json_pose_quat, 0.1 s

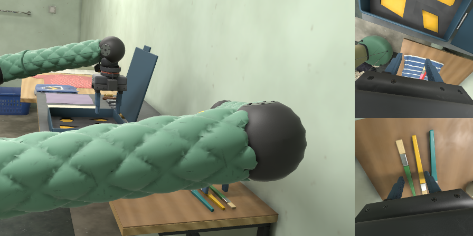R 793 43 24, 0 0 -100, -100 1 0, 53. L 590 469 141, 0 0 -100, 100 0 0, 59. Camera 215 -846 476, 43 87 -24, 90 -41 11
{"right": {"position": [0.793, 0.043, 0.024], "rotation": [0.001, -0.703, 0.711, -0.001], "gripper": 0.053}, "left": {"position": [0.590, 0.469, 0.141], "rotation": [0.002, -0.709, -0.705, 0.001], "gripper": 0.059}}

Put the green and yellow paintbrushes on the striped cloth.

{"right": {"position": [0.793, 0.043, 0.017]}}
